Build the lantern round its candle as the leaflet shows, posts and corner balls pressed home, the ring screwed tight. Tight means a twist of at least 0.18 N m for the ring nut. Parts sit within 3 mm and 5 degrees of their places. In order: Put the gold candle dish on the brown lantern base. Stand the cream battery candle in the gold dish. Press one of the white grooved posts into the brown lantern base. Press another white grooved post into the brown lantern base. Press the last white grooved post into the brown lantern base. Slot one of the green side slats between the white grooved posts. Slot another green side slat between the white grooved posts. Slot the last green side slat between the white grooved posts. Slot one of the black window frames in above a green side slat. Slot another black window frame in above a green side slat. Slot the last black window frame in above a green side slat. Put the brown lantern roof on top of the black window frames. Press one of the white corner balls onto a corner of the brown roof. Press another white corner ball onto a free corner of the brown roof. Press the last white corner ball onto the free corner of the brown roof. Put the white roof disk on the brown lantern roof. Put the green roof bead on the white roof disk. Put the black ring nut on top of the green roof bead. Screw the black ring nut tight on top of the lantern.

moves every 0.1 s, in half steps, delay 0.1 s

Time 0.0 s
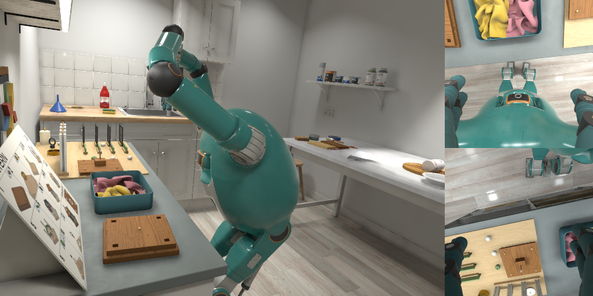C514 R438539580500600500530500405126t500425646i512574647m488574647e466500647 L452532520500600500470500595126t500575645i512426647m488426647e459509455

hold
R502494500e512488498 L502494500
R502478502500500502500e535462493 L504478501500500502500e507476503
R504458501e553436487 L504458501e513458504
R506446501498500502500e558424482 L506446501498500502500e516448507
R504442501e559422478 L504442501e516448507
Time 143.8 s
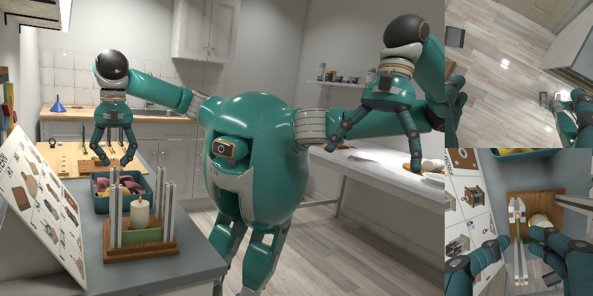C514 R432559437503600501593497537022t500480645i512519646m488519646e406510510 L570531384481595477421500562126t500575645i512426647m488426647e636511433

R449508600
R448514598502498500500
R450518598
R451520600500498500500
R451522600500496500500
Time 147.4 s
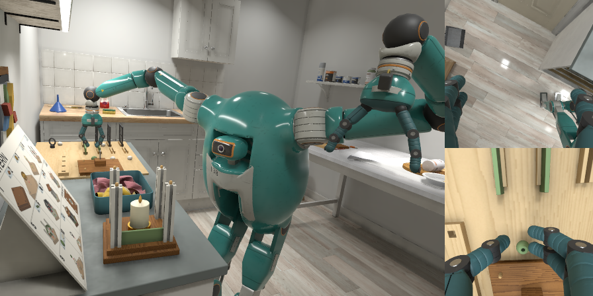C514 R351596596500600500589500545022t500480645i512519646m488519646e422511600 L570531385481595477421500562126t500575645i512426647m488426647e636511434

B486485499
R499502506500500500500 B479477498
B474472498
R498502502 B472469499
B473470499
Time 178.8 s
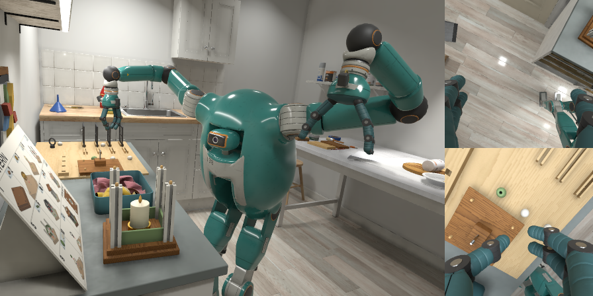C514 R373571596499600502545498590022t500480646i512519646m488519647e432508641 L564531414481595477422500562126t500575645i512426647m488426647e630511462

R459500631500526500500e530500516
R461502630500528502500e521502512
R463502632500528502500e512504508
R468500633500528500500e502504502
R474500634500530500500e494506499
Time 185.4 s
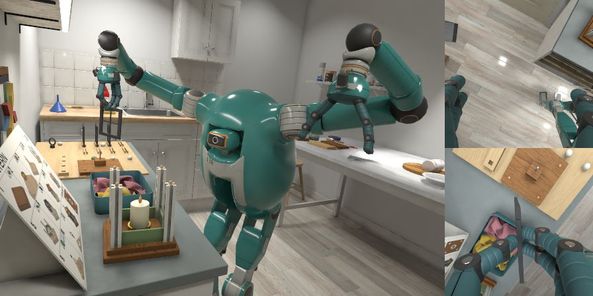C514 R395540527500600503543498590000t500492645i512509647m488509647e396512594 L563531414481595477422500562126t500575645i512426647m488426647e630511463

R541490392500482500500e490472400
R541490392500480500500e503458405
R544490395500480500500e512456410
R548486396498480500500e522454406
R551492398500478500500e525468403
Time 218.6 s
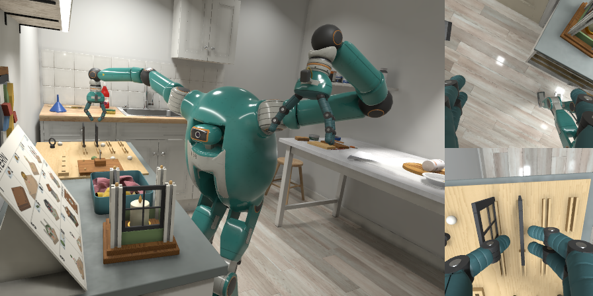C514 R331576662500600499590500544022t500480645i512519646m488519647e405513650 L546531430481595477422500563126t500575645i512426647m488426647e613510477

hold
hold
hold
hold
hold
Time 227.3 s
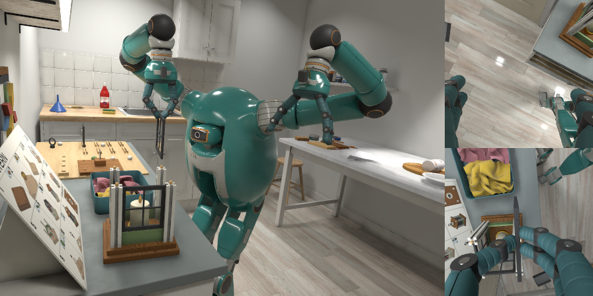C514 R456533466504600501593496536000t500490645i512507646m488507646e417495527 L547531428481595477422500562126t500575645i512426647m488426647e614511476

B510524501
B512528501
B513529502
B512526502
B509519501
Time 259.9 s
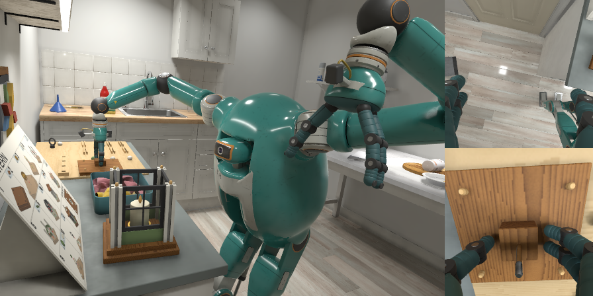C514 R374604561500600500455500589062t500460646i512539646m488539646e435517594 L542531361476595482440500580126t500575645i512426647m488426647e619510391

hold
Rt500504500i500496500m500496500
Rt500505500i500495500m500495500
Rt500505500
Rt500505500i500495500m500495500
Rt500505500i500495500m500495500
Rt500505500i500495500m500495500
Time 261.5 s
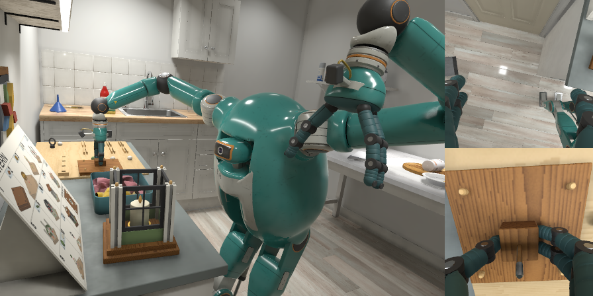C514 R374604561500600500455500589038t500473645i512528646m488528646e435517594 L542531361476595482440500580126t500575645i512426647m488426647e619510391

R500490500i500480494
R500476500
R505456493
R514442481
R529442453500502500500
R542448426
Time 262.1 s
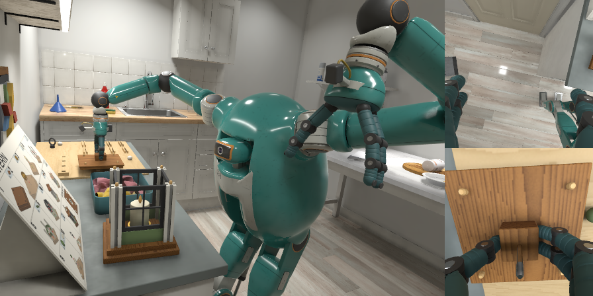C514 R377594558500600500455500589038t500473645i512528646m488528646e438514596 L542531362476595482440500580126t500575645i512426647m488426647e619510391

R552456412
R557458407500502500500
R556458405
R556458403500502498500
R556456403500502498500
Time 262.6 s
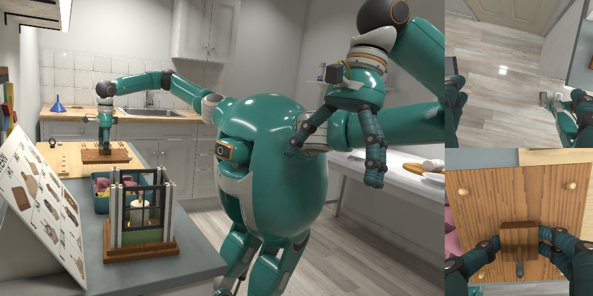C514 R391582534500600500457500590038t500473645i512528646m488528646e435513592 L542531361476595482440500580126t500575645i512426647m488426647e619510391

R556456405500502498500e467498456
R556456405e465494450
R554458405500502500500
R556460405
R556458405500502498500
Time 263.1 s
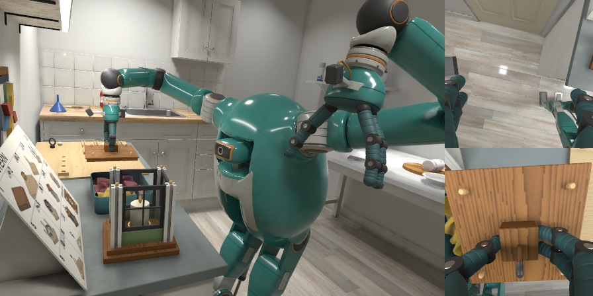C514 R406571507500600500458499591038t500473645i512528646m488528646e425513577 L542531361476595482440500580126t500575645i512426647m488426647e619511391

R559460407500502498500
R558460405498502500500e472484412
R556458405498502500500
R556456405500502498500
R556460405500502498500
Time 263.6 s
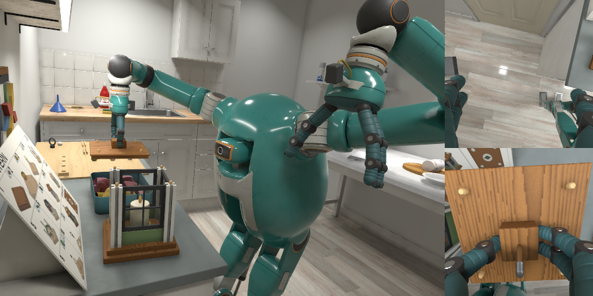C514 R422559481500600500460500592038t500473645i512528646m488528646e417509552 L542531361476595482440500580126t500575645i512426647m488426647e619510391

R558464405500502500500
R558476403e507480393
R559486398498502500500e515482393
R559490398498504500500e522486396
R559492400e530490394
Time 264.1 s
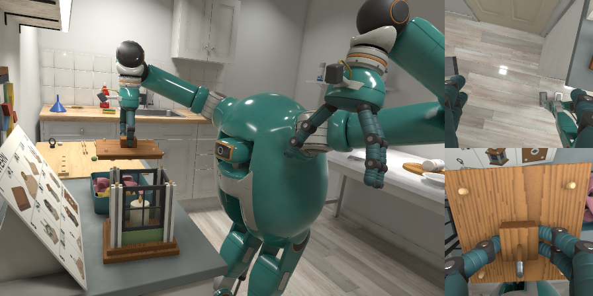C514 R438553454500600500462500593038t500473645i512528646m488528646e420505523 L542531361476595482440500580126t500575645i512426647m488426647e619510391

R556496405e535492401
R550494414498502500500
R538506435
R526516456
R512520479
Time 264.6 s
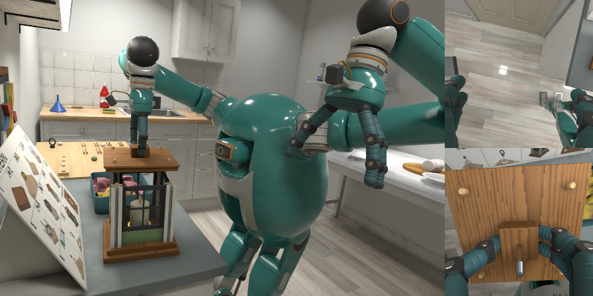C514 R451553432500600500464500593038t500473645i512528646m488528646e428504502 L542531361476595482440500580126t500575645i512426647m488426647e619510391

R503518493
R500510500
R500504500
R500500500
hold
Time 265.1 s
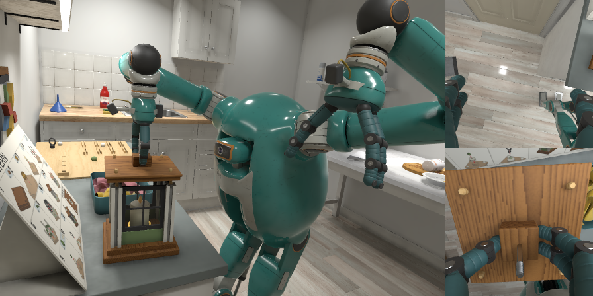C514 R452557430500600500464500593038t500473645i512528646m488528646e428506501 L542531361476595482440500580126t500575645i512426647m488426647e619510391

hold
hold
R502500502502500500500
R505502503
R502506502
R500506500
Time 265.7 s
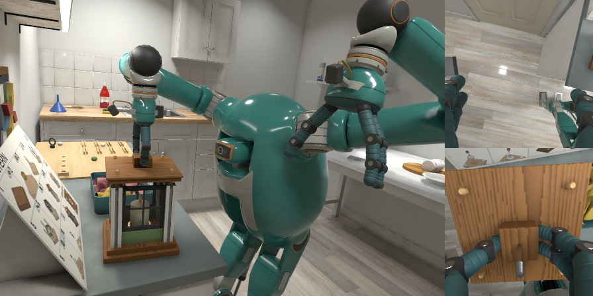C514 R452558430500600501464500593038t500473645i512528646m488528646e428506501 L542531361476595482440500580126t500575645i512426647m488426647e619510391

R500508500
R502508500
R502510500
R500510500
R500510502
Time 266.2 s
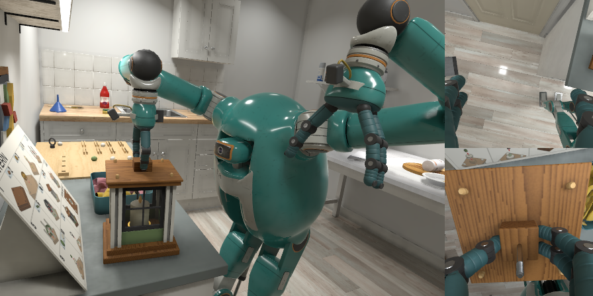C514 R452560430500600500464500593038t500473645i512528646m488528646e428508500 L542531361476595482440500580126t500575645i512426647m488426647e619510391

R500508502
hold
R500498500
hold
hold
hold
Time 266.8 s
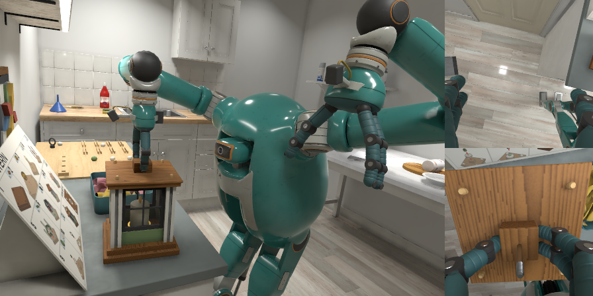C514 R452560430500600501464500593038t500473645i512528646m488528646e428508500 L542531361476595482440500580126t500575645i512426647m488426647e619510391

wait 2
Rt500513497i500489498m500490498
Rt500499500i500499500m500499500
R500496502t500498500i500501500m500501500
R500494500t500498500i500503500m500503500
R500488500t500498500i500504500m500504500
R500476500t500492500i500508500m500508500
R498452502t500490500i500508500m500508500
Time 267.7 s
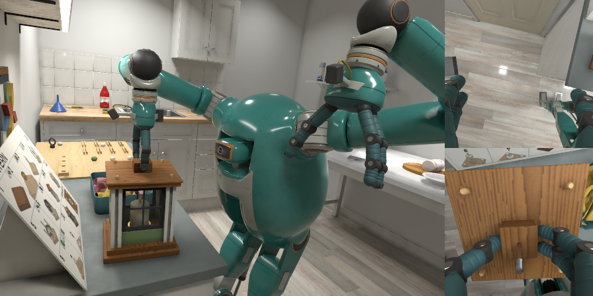C514 R452558430500600501464500593045t500469646i512531647m488531647e428506500 L542531361476595482440500580126t500575645i512426647m488426647e619510391

R497432507
R491424524
R480432545
R467460570
R457494590502498500500
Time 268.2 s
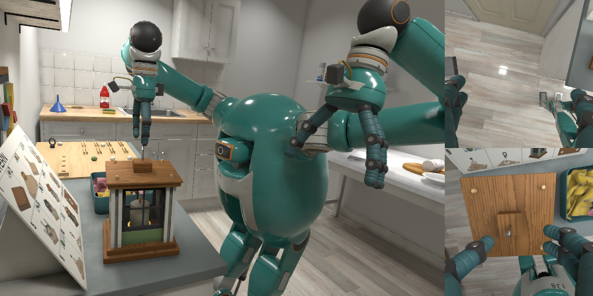C514 R449541437500600500464500593061t500460646i512538647m488538647e427499510 L542531361476595482440500580126t500575645i512426647m488426647e619510391

R453518601
R453530601500498500500
R453536599e474518611
R455538599
R455538599502498500500
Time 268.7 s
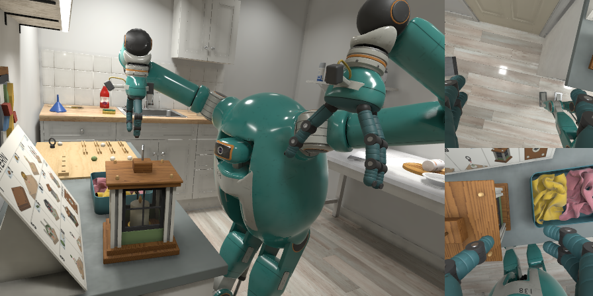C514 R436547465500600500462500593061t500460646i512538647m488538647e418504539 L542531361476595483440500580126t500575645i512426647m488426647e619510391

R453538599
R453538599
R453540599
R453540599500498500500
R453538599
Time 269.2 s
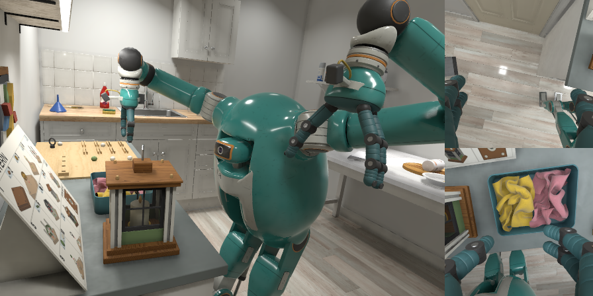C514 R424558492500600500461500592061t500460646i512538647m488538647e422510569 L542531361476595483440500580126t500575645i512426647m488426647e619510391

R453538599
R453538601
R457538600502498500500
R457538599
R455538599
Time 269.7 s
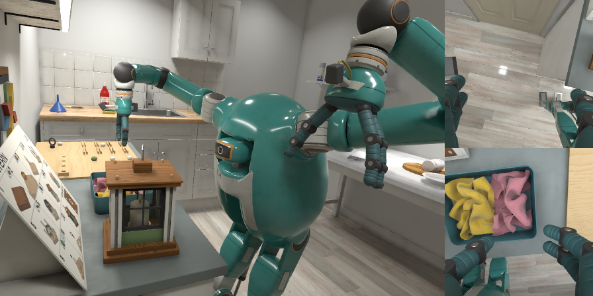C514 R411569520501600500460500592061t500460646i512538647m488538647e436511592 L542531361476595482440500580126t500575645i512426647m488426647e619510391

R453538599
R453538599500498502500
R454538597
R453538599500498500500e534498526
R452538597
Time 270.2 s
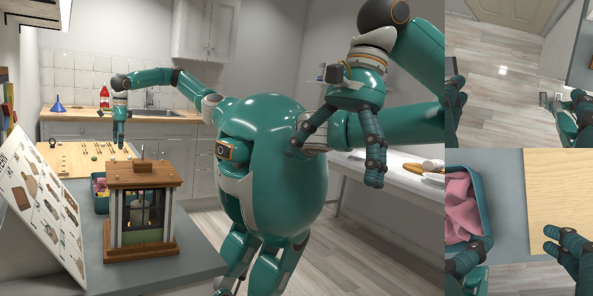C514 R399579547501600500459500591061t500460646i512538647m488538647e448508602 L542531361476595482440500580126t500575645i512426647m488426647e619510391

R453538599
R455538601500498502500
R455538599
R453538599
R454538595
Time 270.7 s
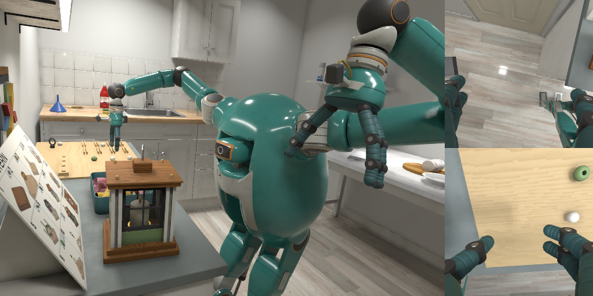C514 R386590574500600500458500591061t500460646i512538647m488538647e450509604 L542531361476595482440500580126t500575645i512426647m488426647e619510391

R460536586
R469536568502498502500
R479536545
R488530523
R496524509500500500500
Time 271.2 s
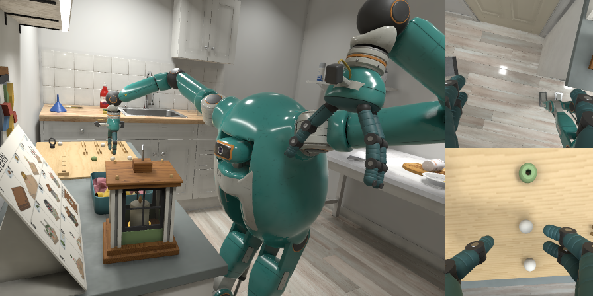C514 R377600593500600500457500590062t500460646i512538647m488538647e445512601 L542531361476595482440500580126t500575645i512426647m488426647e619510391

hold
hold
hold
R500500500
R500502500t500504500i500496500m500496500
R500508500t500512500i500488500m500488500
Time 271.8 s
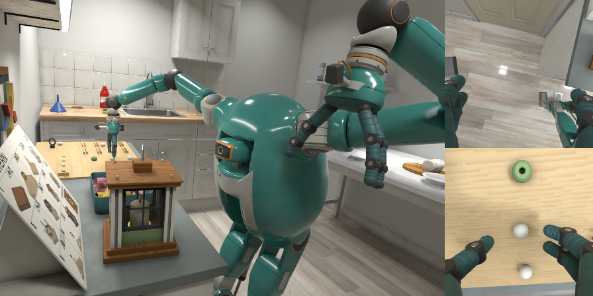C514 R377602593500600500457500590061t500460646i512538647m488538647e444512601 L542531361476595482440500580126t500575645i512426647m488426647e619510391

R500514500t500512500i500488500m500488500
R500522500t500503500i500498500m500498500
R500528500t500511497i500491498m500491498
R500526500t500503499i500497499m500498499
R498518502t500511497i500491498m500491498
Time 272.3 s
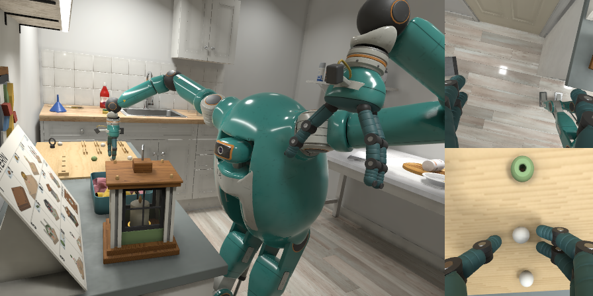C514 R377608593500600500457500590037t500473645i512527646m488527646e442514600 L542531361476595482440500580126t500575645i512426647m488426647e619510391

Rt500499501i500500501m500500501
R500502500t500504500i500497500m500497500
Rt500496502i500503501m500502501
hold
Rt500502501i500497501m500497501
Rt500505500
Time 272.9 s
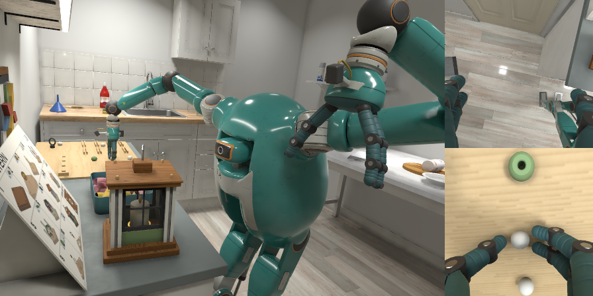C514 R377609594500600500457500590033t500475645i512525646m488524646e442514600 L542531361476595482440500580126t500575645i512426647m488426647e619510391

Ri500495500m500496500
Rt500505500i500494500m500495500
Rt500505500i500494500m500495500
Rt500505500i500494500m500495500
Rt500505500i500494500m500495500
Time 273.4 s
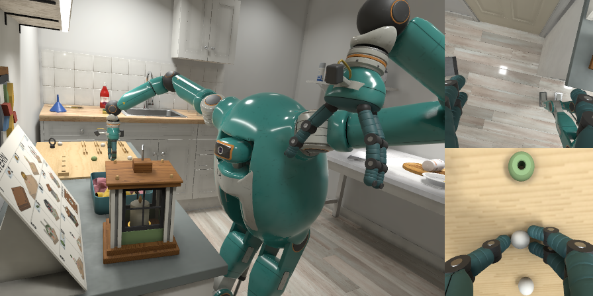C514 R377609594500600500457500590018t500482646i512518647m488518647e442514600 L542531361476595482440500580126t500575645i512426647m488426647e619510391

Rt500499500i500499500m500498500
Rt500504498i500496498m500497499
Rt500509496i500493497m500494497
Rt500513495i500491497m500492497
Ri500492497
Rt500511496
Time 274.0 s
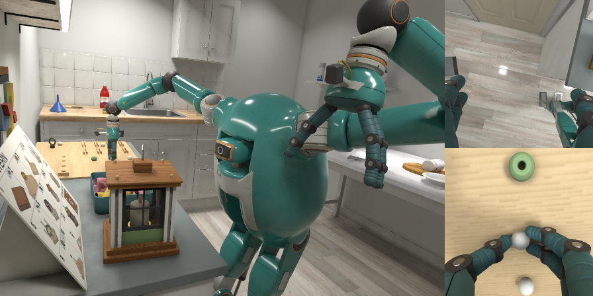C514 R377609593500600500457500590015t500484645i512516647m488516646e442514600 L542531361476595482440500580126t500575645i512426647m488426647e619510391

Ri500491497
Rm500492497
R500492500
R502480498
R502464491
R508452480
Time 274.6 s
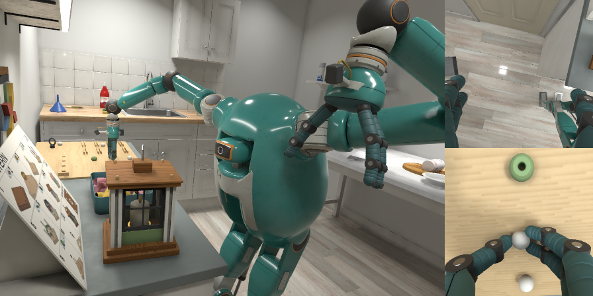C514 R377606593500600500457500590015t500484645i512516647m488516646e444513600 L542531361476595482440500580126t500575645i512426647m488426647e619510391

R517454452
R527460423
R534464407
R537466401e509498506
R536466397
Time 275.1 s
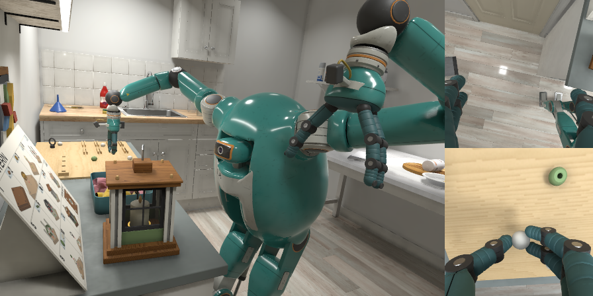C514 R384595575500600500457499590014t500484645i512516647m488516646e448509603 L542531361476595482440500580126t500575645i512426647m488426647e619510391

R536466397
R537470399
R537470399
R537468399
R536468397
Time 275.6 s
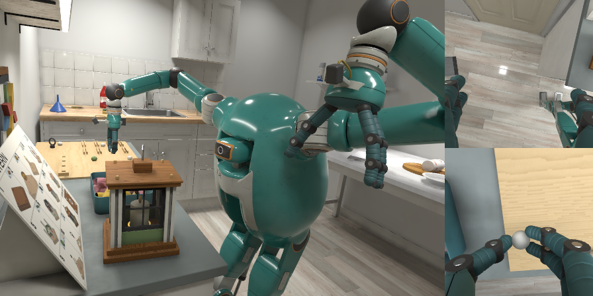C514 R394586547500600501457499590014t500484645i512516647m488516646e443510599 L542531361476595482440500580126t500575645i512426647m488426647e619510391

R538468396
R539470398
R537468399
R538466396
R539468398e453500430
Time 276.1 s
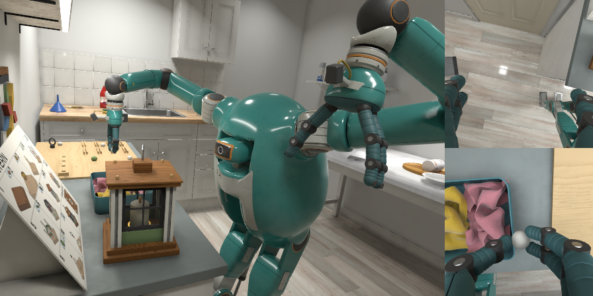C514 R405576516500600501457499590014t500484645i512516647m488516646e430513586 L542531361476595482440500580126t500575645i512426647m488426647e619510391

R538470396e452496424
R536468397e456496415
R537470399e460500412
R536466397e468490404
R538470396e474490399
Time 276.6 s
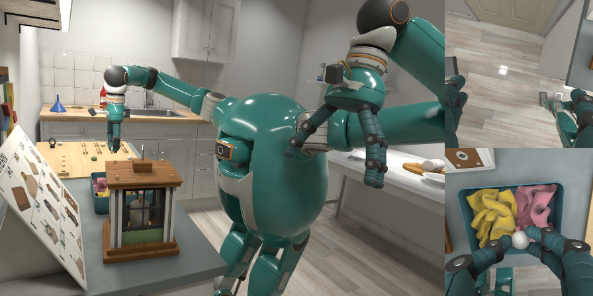C514 R414568491500600500457500590014t500484645i512516647m488516646e419512562 L542531361476595482440500580126t500575645i512426647m488426647e619510391

R536466397
R537470399
R537466399
R537470399
R539470398
